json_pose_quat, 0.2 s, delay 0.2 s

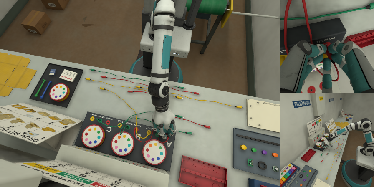R 689 175 71, 56 31 -77, 63 45 63, 17, tips 0 -16 146, 15 -5 146, 10 13 147, -10 13 147, -15 -5 146. Base. Camera 808 116 819, -37 -15 -92, -24 97 -6
{"arm": {"position": [0.689, 0.175, 0.071], "rotation": [0.184, 0.444, 0.830, 0.283], "gripper": 0.017, "thumb": [0.000, -0.016, 0.146], "index": [0.015, -0.005, 0.146], "middle": [0.010, 0.013, 0.147], "ring": [-0.010, 0.013, 0.147], "little": [-0.015, -0.005, 0.146]}, "base": [0.000, 0.000, 0.000]}

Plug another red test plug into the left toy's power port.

{"arm": {"position": [0.689, 0.174, 0.067], "rotation": [0.183, 0.444, 0.831, 0.282], "gripper": 0.002, "index": [0.015, -0.005, 0.147], "middle": [-0.006, 0.010, 0.140], "ring": [0.006, 0.010, 0.140], "little": [-0.015, -0.005, 0.147]}}
